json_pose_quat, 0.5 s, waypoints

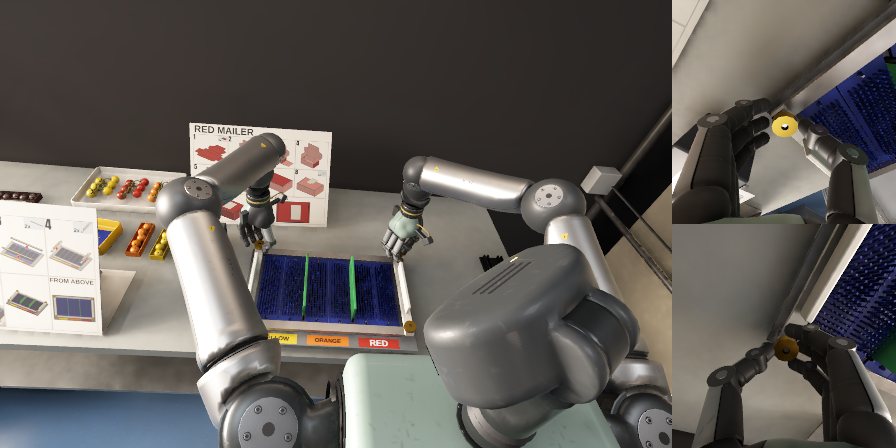R 628 -66 44, -7 0 -100, -51 86 3, 23, tips 0 -19 145, 23 10 145, 0 22 148, -23 11 145. L 632 331 44, -6 1 -100, -72 -70 4, 33, tips 0 26 145, 23 -24 147, 0 -25 146, -23 -24 146. Base. Camera -83 214 806, 73 -9 -68, -2 -99 11
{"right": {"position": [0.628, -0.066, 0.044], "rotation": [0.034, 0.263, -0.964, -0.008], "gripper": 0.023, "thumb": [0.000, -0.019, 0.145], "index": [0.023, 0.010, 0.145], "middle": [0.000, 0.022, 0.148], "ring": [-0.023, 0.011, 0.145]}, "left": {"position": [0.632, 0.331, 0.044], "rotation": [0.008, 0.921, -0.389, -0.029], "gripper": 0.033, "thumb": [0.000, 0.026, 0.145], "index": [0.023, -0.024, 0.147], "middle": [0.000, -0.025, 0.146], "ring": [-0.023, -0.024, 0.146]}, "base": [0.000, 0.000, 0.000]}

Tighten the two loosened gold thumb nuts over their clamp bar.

{"right": {"gripper": 0.009, "thumb": [0.000, -0.013, 0.143], "middle": [0.000, 0.012, 0.145], "ring": [-0.023, 0.010, 0.145]}, "left": {"position": [0.631, 0.329, 0.045], "rotation": [0.011, 0.906, -0.423, -0.026], "gripper": 0.021, "thumb": [0.000, 0.019, 0.145], "index": [0.023, -0.017, 0.147], "middle": [0.000, -0.019, 0.146], "ring": [-0.023, -0.019, 0.146]}}
